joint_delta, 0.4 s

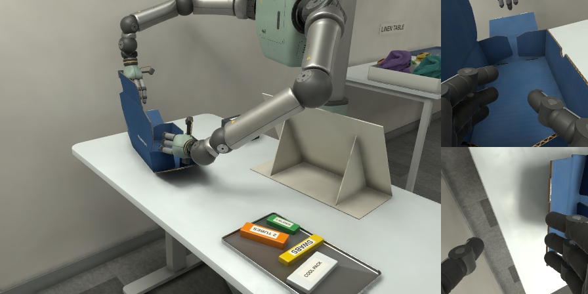R joints 91 47 -108 74 -67 22 21, 589 -312 877, -4 30 -95, -14 94 30, 62, tips 0 -41 145, 23 39 147, 0 39 147, -23 39 147. L joints 49 52 -90 84 -6 44 122, 528 104 841, 15 -97 -21, -97 -9 -24, 29, tips 0 23 144, 23 -25 146, 0 -24 147, -23 -34 147. Torso joints 744. Base. Camera 822 1363 1361, -32 -87 -38, -94 34 2

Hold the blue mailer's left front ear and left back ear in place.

R459497501457532530471501t500500500i500501500m500500500r500500500 L494496500493504505500503t500503500i500500500m500500500r500500500 B500500500
